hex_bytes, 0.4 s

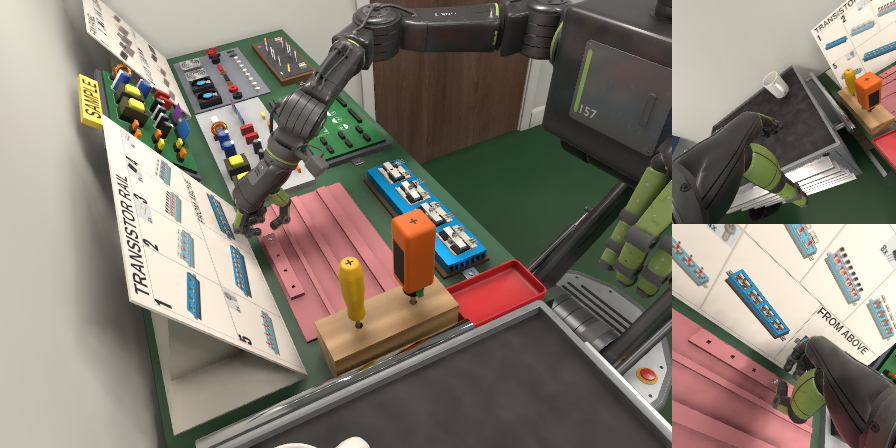R -183 596 638, 0 100 0, -92 0 -40, 7, tips 17 31 106, 18 63 107, 7 44 74, -10 41 66, -22 39 59. L 244 307 294, 0 100 0, 87 0 49, 96, tips 15 12 123, 21 -106 124, 4 -106 125, -13 -107 122, -28 -104 102. Base. Camera 1431, -7 68 73, 100 10 0

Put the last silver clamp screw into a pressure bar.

805810909800800800EC6800800800800800800800800800800800800800800800800800800800800800000800800800800800800800800800800800800800800800800800800
